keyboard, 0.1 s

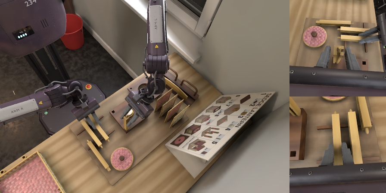R -162 908 314, 42 76 -49, -75 -1 -66, 17. L -21 798 299, -54 71 -45, -64 0 77, 32. Base. Camera 943, 6 89 46, 100 -7 0

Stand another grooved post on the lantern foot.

R> r13 s2 x17 L> d6 r9 w5
